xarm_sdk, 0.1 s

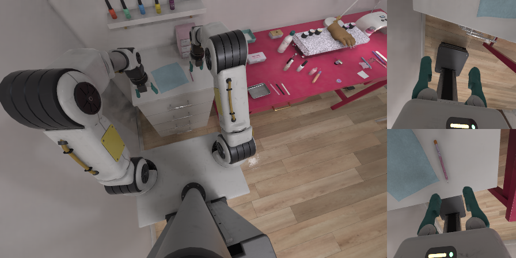R 560 -186 116, 12 0 -99, 0 -100 0, 43. L 433 99 151, 0 0 -100, 0 -100 0, 72. Camera -3 -15 675, 35 -10 -93, -26 -96 0
right.set_servo_cartesian([560.5, -186.4, 115.6, 179.8, -6.8, -0.1])
right.set_gripper_position(507)
left.set_servo_cartesian([433.4, 99.2, 151.0, -180.0, 0.0, 0.0])
left.set_gripper_position(850)

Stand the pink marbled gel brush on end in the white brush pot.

right.set_servo_cartesian([590.8, -178.3, 100.6, 179.8, -8.5, -0.1])
right.set_gripper_position(448)
left.set_servo_cartesian([433.4, 99.1, 150.8, -180.0, 0.0, 0.0])
